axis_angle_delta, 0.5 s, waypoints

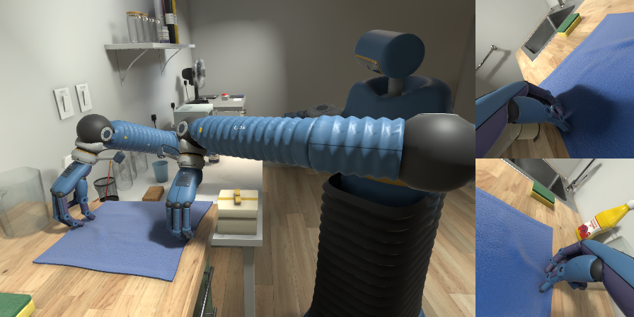R 910 -391 177, -6 -1 -100, 98 20 -7, 17, tips 15 22 144, 24 55 142, 7 55 142, -9 31 71. L 737 -168 177, -6 -5 -100, -78 -62 8, 16, tips 15 -22 144, 23 -53 142, 6 -54 142, -10 -56 138. Camera 1016 381 585, -60 -72 -36, -76 65 -3

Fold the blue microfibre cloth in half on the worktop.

right position: 0.1 0.0 -0.6; rotation: -0.49 0.83 0.27 0.2; gripper: 1.0; thumb: 0.0 0.0 0.0; index: 0.0 -0.8 0.0; middle: 0.0 -0.9 0.0; ring: 0.0 0.0 0.0
left position: 0.0 0.1 -0.7; rotation: 0.78 0.61 -0.14 0.3; gripper: 0.9; thumb: 0.0 0.1 0.0; index: 0.0 0.9 0.1; middle: 0.0 0.9 0.1; ring: 0.0 1.0 0.0
